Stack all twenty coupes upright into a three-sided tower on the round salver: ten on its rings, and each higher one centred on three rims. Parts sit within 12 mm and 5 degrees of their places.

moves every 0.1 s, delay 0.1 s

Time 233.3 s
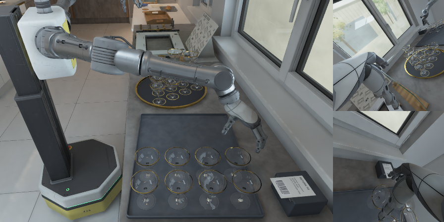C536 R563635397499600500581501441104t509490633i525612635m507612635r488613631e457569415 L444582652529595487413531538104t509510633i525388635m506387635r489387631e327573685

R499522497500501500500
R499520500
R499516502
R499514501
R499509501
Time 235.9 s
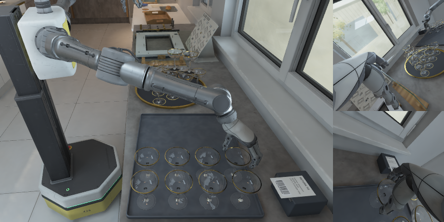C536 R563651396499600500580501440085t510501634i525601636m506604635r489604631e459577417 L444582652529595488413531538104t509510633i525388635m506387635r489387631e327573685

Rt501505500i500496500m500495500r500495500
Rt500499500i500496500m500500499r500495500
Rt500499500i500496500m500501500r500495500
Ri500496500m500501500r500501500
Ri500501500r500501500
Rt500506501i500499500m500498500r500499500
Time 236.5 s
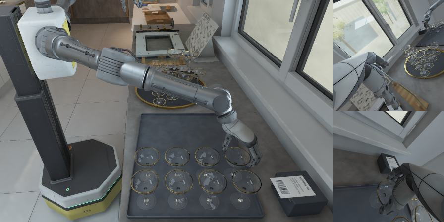C536 R563651396499600500580501440080t510501634i525594636m506601635r489598631e459577417 L444582652529595488413531538104t509510633i525388635m506387635r489387631e327573685

Rt501511501i500496500m500496500
Rt500513501i500493500m500496500
Rt500512500r500497500
Rt500511500i499493500m500496500
R499496500t500511500
R499493500t500511500
R499488500t500511500m500497500
R498483500t500511500
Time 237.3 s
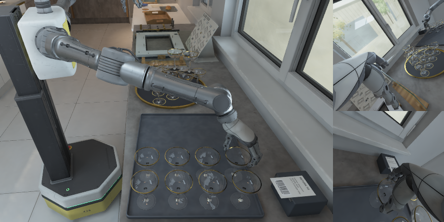C536 R564650396499600500580501440077t511504634i525594635m506599635r488597631e459576417 L444582652529595488413531538104t509510633i525388635m506387635r489387631e327573685

R498478500t500511500
R499473500t500511500
R499468501t500511501
R499463503t499511501
R497457506t499511500
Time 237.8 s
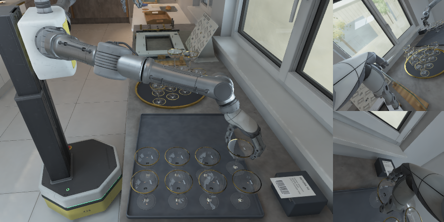C536 R564638396500600500580500440077t511504634i525594635m506599635r488597631e458571416 L444582652529595488413531538104t509510633i525388635m506387635r489387631e327573685

R494453509t499512500
R490452515t499511500
R487455522500499500500t499511500
R485464533t499511500
R483475541t499511500e491481499
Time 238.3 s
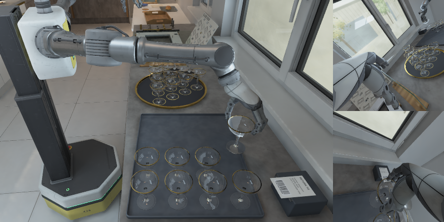C536 R561616402500600500580500440077t511504634i525594635m506599635r488597631e453560413 L444582652529595488413531538104t509510633i525388635m506387635r489387631e327573685

R483487547500499501500t499511500
R483495549t499511500
R483498549500499501500t499511500
R482499548t499511500
R482499547t499511500
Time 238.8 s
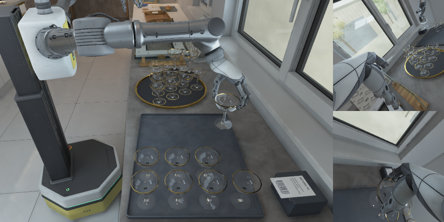C536 R553610425500600499581499441076t511504634i525594635m506599635r488597631e448552412 L444582652528595488413531538104t509510633i525388635m506387635r489387631e327573685

R481499548501499501500t499511500
R480500549500498501500t498511500
R480501549t498511500e508493511
R478500549t498511500
R477500550501499501500t498511500i500494500
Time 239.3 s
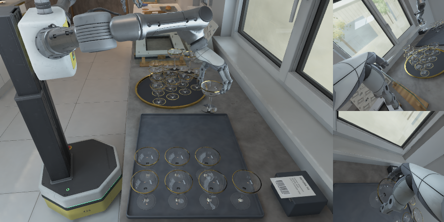C536 R543610449500600499582499442076t511504634i525594635m506599635r488597631e450550415 L444582652529595488413531538104t509510633i525388635m506387635r489387631e327573685

R478500550t498511500
R481500551500499501500t498511500
R482499552t498511500
R481498552500499500500t498511500e519492527
R480499549t498511500
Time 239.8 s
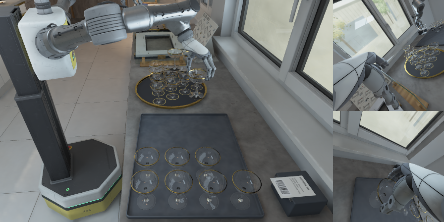C536 R533610475500600499582499443076t511504634i525594635m506599635r488597631e456547423 L444582652529595488413531538104t509510633i525388635m506387635r489387631e327573685

R479499547500499501500t498511500
R479499545500498501500t498511500r501497500
R480498545t498511500
R481498545t498511500
R481498545t498511500
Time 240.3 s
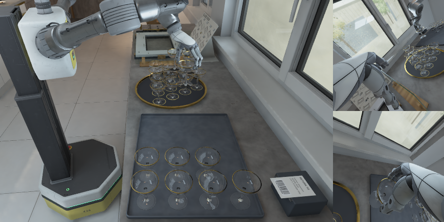C536 R523610500500600499584499445076t511504634i525594635m506599635r489597631e465544437 L444582652529595487413531538104t509510633i525388635m506387635r489387631e327573685

R482498543501499500500t498511500e514494535
R483499540t498511500
R485500537t498511500
R487501534500499500500t498511500
R490503532t498511500i499494500
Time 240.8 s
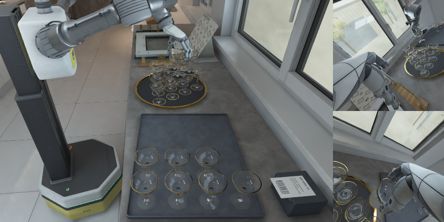C536 R515609523500600500584499446076t511504634i525593635m506599635r489597631e472541454 L444582652529595487413531538104t509510633i525388635m506387635r489387631e327573685

R493506530t498511500
R496508527t498511500
R499510524t498511500
R500510519501499500500t498511500
R501510515t497511500
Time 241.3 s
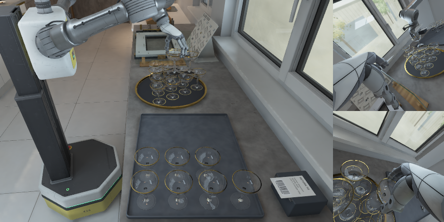C536 R512613539500600499584499446076t511504634i525594635m506599635r489597631e476543469 L444582652529595487413531538104t509510633i525388635m506387635r489387631e327573685

R501509511t497511500m501497500
R502508509t497511500r500497500
R503506506t497511500
R502505505t497511500m500497500
R501503503t497511500
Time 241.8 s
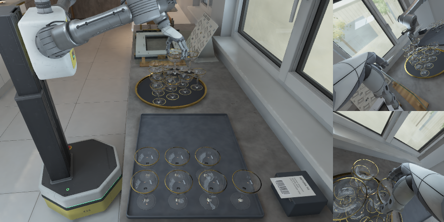C536 R513618545500600500585500447076t511504634i525593635m507599635r489597631e478546476 L444582652529595487413531538104t509510633i525388635m506387635r489387631e327573685

R500502502t497511500
Rt497511500
Rt497511500
Rt497511500
Rt497511500
Rt497511500
Rt497511500
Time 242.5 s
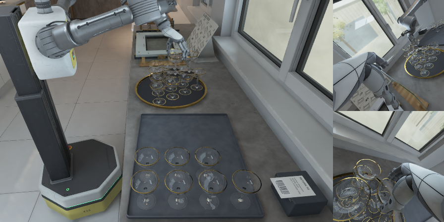C536 R514620547500600500585500447076t511504634i525593635m507599635r489597631e478547477 L444582652529595487413531538104t509510633i525388635m506387635r489387631e327573685

R499499498t497511500
R499499497t497511500
Rt497511500
Rt497511500
Rt497511500
Rt497511500
R500500499t497511500
R502501499t497511500
R503502500500500501500t497511500
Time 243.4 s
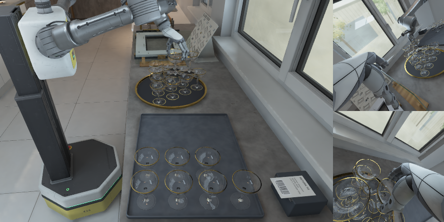C536 R514620546500600500585500447076t511504634i525593635m507599635r489597631e478547477 L444582652529595487413531538104t509510633i525388635m506387635r489387631e327573685

R502502501t497511500
R502502502t497511500
R502502501t497511500
R501502501t497511500
R501502500t497511500
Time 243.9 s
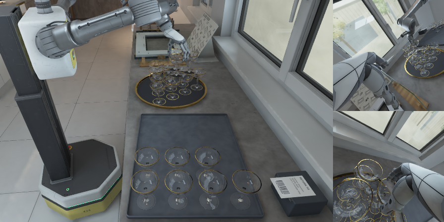C536 R515622548499600500585500447076t511504634i525593635m507599635r489597631e479549478 L444582652529595487413531538104t509510633i525388635m506387635r489387631e327573685

Rt497511500
R500501498t497511500
Rt497511500
R499500499t497511500
R499500499t497511500
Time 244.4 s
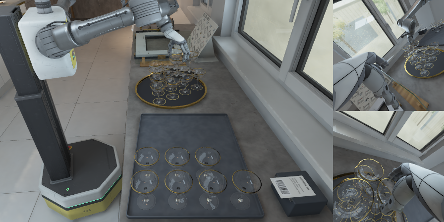C536 R516623548499600500585500447076t511504634i525593635m507599635r489597631e479549479 L444582652529595487413531538104t509510633i525388635m506387635r489387631e327573685

R499501498t497511500
Rt497511500
R499500498t497511500
R499500499t497511500
R499501499t497511500
R500501499t497511500
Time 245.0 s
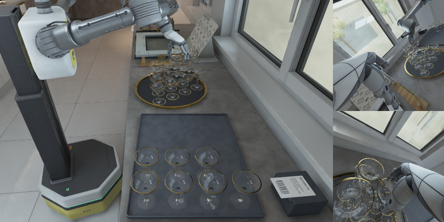C536 R516623548499600500585500447076t511504634i525593635m507599635r489597631e479550479 L444582652529595487413531538104t509510633i525388635m506387635r489387631e327573685

R500499499t497511500
Rt497511500
Rt497511500
Rt497511500
Rt497511500
Rt497511500
Rt498507500i500497500m500498500r500498500
Rt500501500i500499500m500499500r500499500
Rt500499500i500501500m500501500r500501500
hold
Ri500501500m500502500r500502500
Rt500499500i500502500
Rt499496500i500504500m500504500r500504500
Rt499493500i500510500m500507500r500507500
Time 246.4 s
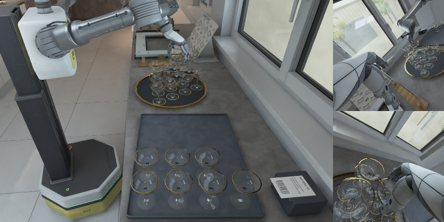C536 R516623548499600500585500447080t511501633i525595635m507601635r489599631e479550479 L444582652529595487413531538104t509510633i525388635m506387635r489387631e327573685

Rt499492500i499509500m500510500r500509500
Rt499492499i499509500m500508500r500510500
hold
Rt500498500i500504500
Ri500503499r500501500
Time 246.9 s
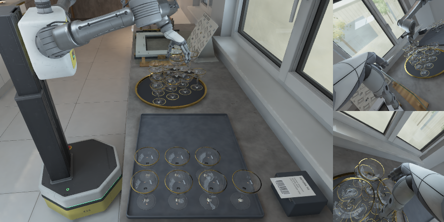C536 R516623548499600500585500447104t509490633i525609635m507612635r489612631e479550479 L444582652529595487413531538104t509510633i525388635m506387635r489387631e327573685

hold
hold
hold
hold
R499498498
R499496498
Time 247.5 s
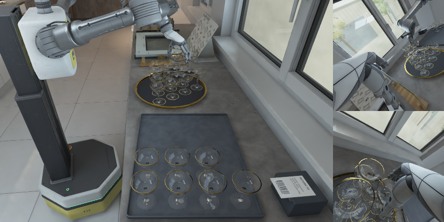C536 R516623548499600500585500447104t509490633i524607636m507612635r489613631e479550479 L444582652529595487413531538104t509510633i525388635m506387635r489387631e327573685

R499493498
R499491499
R499488499
R499486499500500499500
R500484499
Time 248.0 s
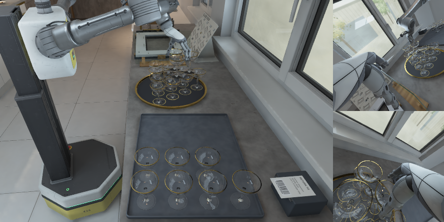C536 R516619548500600500585500447104t509490633i524607636m507612635r489613631e479548478 L444582652529595487413531538104t509510633i525388635m506387635r489387631e327573685

R499484499
R498486499
R498489499
R499493499
R500496499
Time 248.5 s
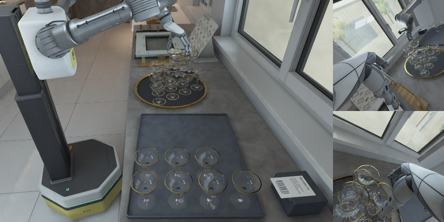C536 R516613548500600500585500447104t509490633i524607636m507612635r489613631e477545478 L444582652529595487413531538104t509510633i525388635m506387635r489387631e327573685

hold
hold
hold
R499498495
R500498490
R501497483
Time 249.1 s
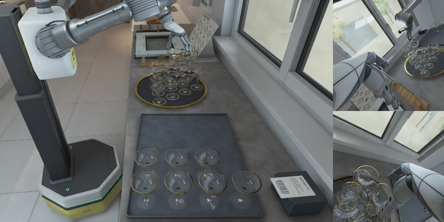C536 R516612547500600500585499447104t509490633i524607636m507612635r489613631e477544478 L444582652529595487413531538104t509510633i525388635m506387635r489387631e327573685

R501495477
R502494471
R503494465
R505495459500501500500
R507496454
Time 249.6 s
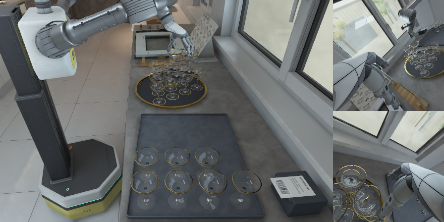C536 R517610534500600500585499447104t509490633i524607636m507612635r489613631e475543466 L444582652529595487413531538104t509510633i525388635m506387635r489387631e327573685

R508499449
R508502446500501500500
R508504444
R508505445
R507506445500501501500
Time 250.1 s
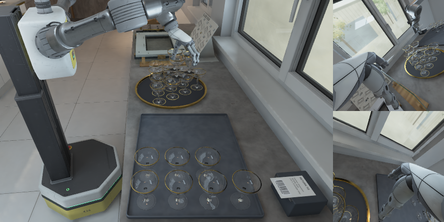C536 R522610507501600500584499446104t509490633i524607636m507612635r489613631e468544443 L444582652529595487413531538104t509510633i525388635m506387635r489387631e327573685

R507508446e480504465
R508507447500501500500
R507506448
R506506448
R505508449500501500500
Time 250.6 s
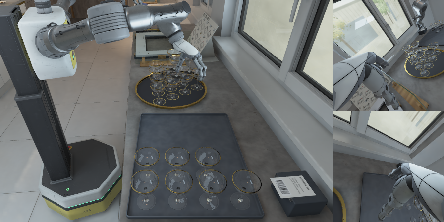C536 R526614479500600500584500445104t509490633i524607636m507612635r489613631e457547424 L444582652529595487413531538104t509510633i525388635m506387635r489387631e327573685

R504508449
R504507449
R504507449500501499500
R505508450
R506508450500501500500
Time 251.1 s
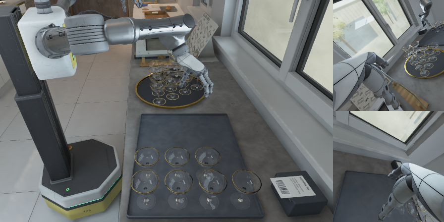C536 R528619453500600500583500444104t509490633i524607636m507612635r489613631e445551410 L444582652529595487413531538104t509510633i525388635m506387635r489387631e327573685

R507507451
R507507450
R506506449499501499500
R505506449
R505507450500501499500e491501494
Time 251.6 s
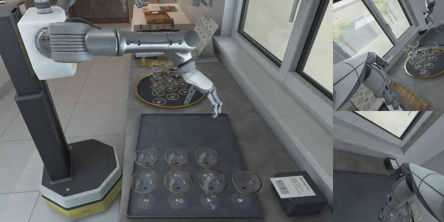C536 R532623427499600500582501443104t509490633i524607636m507612635r489613631e436553403 L444582652529595487413531538104t509510633i525388635m506387635r489387631e327573685

R504508453
R504509458500501499500
R503512461
R503514465
R502519471
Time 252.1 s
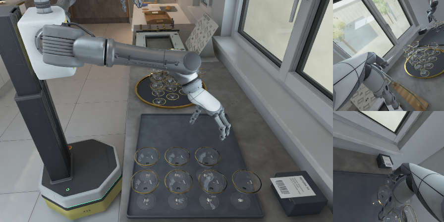C536 R535629404499600500582501442104t509490633i524607636m507612635r489613631e432555400 L444582652529595487413531538104t509510633i525388635m506387635r489387631e327573685

R501523478500501500500
R501525486
R501525493
R500522498
R499519500
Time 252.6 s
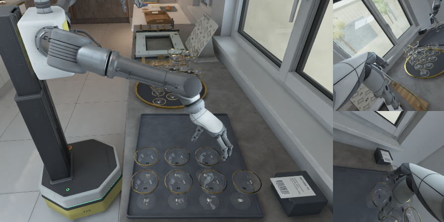C536 R536642395499600501581501442104t509490633i524607636m507612635r489613631e435559400 L444582652529595487413531538104t509510633i525388635m506387635r489387631e327573685

R499517501
R500515501
R500512500
R500508500
R500504501
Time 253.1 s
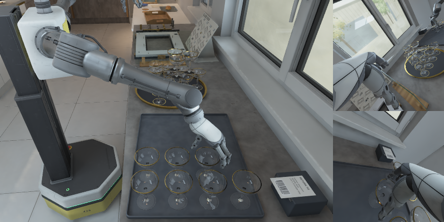C536 R537650395499600501581501441104t509490633i524607636m507612635r489613631e437561401 L444582652529595487413531538104t509510633i525388635m506387635r489387631e327573685

R499502501
hold
R499500500
hold
hold
hold
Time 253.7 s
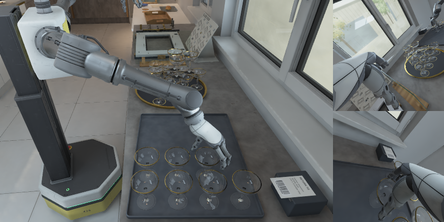C536 R537651395499600500581501441104t509490633i524607636m507612635r489613631e438562402 L444582652529595488413531538104t509510633i525388635m506387635r489387631e327573685

hold
R498498501
R498498502
R499498502
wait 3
Rt501504501i501502499m500497500r500496500
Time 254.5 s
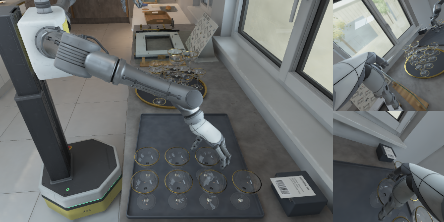C536 R537651396499600500581501441104t509490633i524607636m507612635r489613631e438562402 L444582652529595488413531538104t509510633i525388635m506387635r489387631e327573685

Rt501506501i501500499m500495500r500495500
Rt501506500r500495500
Rt501504500m500495500r500495500
Rt501504500i500504498m500495500r500494500
Rt501505500m500495500r500494500
Ri500509498m500495500r500494500
